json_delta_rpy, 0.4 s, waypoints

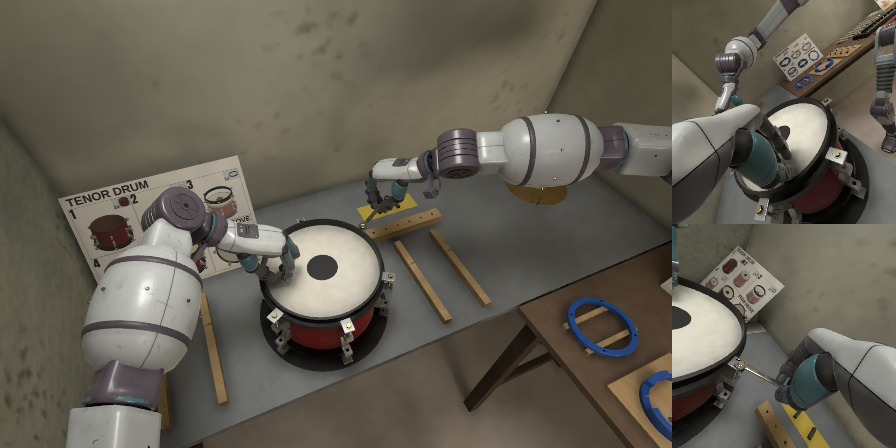R 718 -340 194, 13 5 -99, 98 16 13, 5, tips 21 46 154, 30 71 155, 6 71 154. L 734 -16 205, -8 -15 -99, 50 85 -17, 7, tips 21 -44 153, 30 -71 155, 6 -72 154. Base. Camera 323 218 877, 47 -47 -75, -71 -70 0

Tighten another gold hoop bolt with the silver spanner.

{"right": {"position": {"x": 7.7, "y": -8.9, "z": 1.2}, "rotation": {"roll": 0.0, "pitch": -0.1, "yaw": 1.7}, "grip": 0.00, "thumb": {"thumb_x": 0.2, "thumb_y": 7.8, "thumb_z": -2.9}, "index": {"index_x": -0.7, "index_y": -5.9, "index_z": -2.0}, "middle": {"middle_x": 0.5, "middle_y": -5.1, "middle_z": -2.2}}, "left": {"position": {"x": 0.5, "y": 0.6, "z": -6.2}, "rotation": {"roll": -0.1, "pitch": 0.3, "yaw": 0.1}, "grip": 0.10, "thumb": {"thumb_x": 0.3, "thumb_y": 5.0, "thumb_z": 1.1}, "index": {"index_x": -0.1, "index_y": 0.4, "index_z": 0.3}, "middle": {"middle_x": 0.0, "middle_y": -0.1, "middle_z": 0.1}}}
